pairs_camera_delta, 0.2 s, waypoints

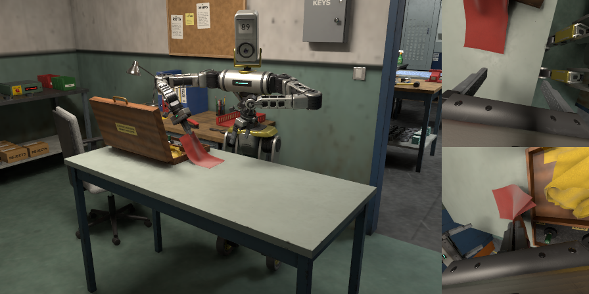R -165 -74 2022, 45 89 -3, -69 37 62, 2. L 93 -42 1963, -26 83 49, 62 -24 74, 110. Base. Camera 680, -1 -95 -30

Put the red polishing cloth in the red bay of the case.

R: position x=+0 y=-1 z=-1 grip=-2 | L: position x=+0 y=+0 z=+0 grip=+1 | base forward=+0 left=+0 turn_left=+0.0
